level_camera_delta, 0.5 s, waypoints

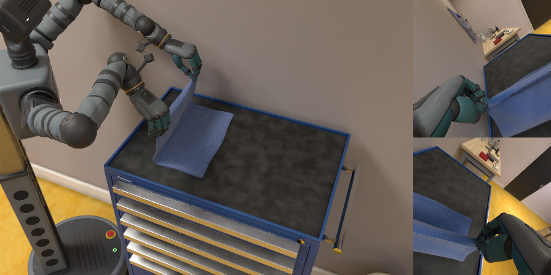R -142 823 925, 0 100 -1, 83 -1 -56, 0, tips 17 47 121, 19 60 126, 4 53 124, -12 50 122, -27 52 109. L -50 821 1196, 32 94 -12, -89 34 31, 0, tips 18 -50 120, 23 -61 127, 5 -50 124, -12 -49 122, -28 -51 109. Camera 964, 0 68 73, 100 0 0

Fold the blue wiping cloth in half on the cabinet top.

R558553481499502497500t503528482i501475489m501491495r500500500l500500500 L561550483495501484500t502474483i496526488m500508496l500500500
